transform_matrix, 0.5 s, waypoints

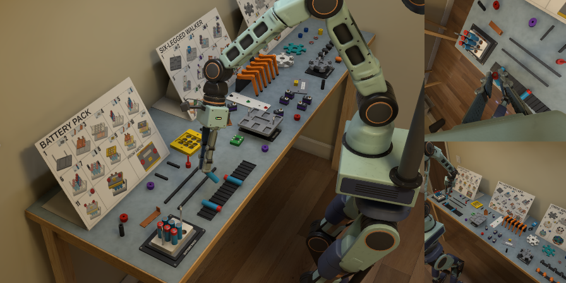R 485 192 150, 2 41 -91, 59 -74 -32, 17. Base. Camera 150 1352 1173, 21 -76 -61, -96 -26 1
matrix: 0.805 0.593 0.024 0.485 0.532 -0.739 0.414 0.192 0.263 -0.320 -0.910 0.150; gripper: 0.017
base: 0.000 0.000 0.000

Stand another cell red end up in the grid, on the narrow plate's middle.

matrix: 0.379 0.905 0.195 0.510 0.628 -0.406 0.664 0.297 0.680 -0.129 -0.722 0.190; gripper: 0.000
